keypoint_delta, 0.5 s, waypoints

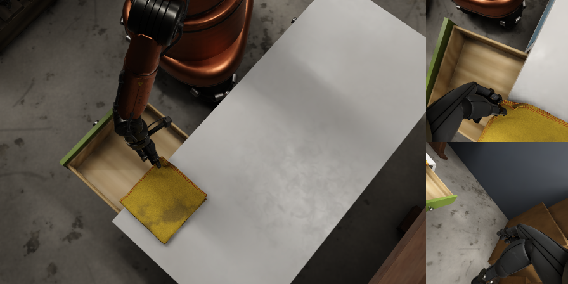R -533 969 687, 1 100 0, -66 1 -75, 81, tips 13 -10 103, 18 89 104, 3 90 105, -11 90 102. L -198 1202 278, 41 62 -67, 40 -78 -48, 0, tips 12 -36 105, 21 -49 106, 5 -49 107, -8 -35 48. Camera 1678, -3 96 27, 100 3 0

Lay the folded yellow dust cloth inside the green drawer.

R501500500498500499498499499 L468497531484531519484521517t501485495i499506498m500508496r500500500
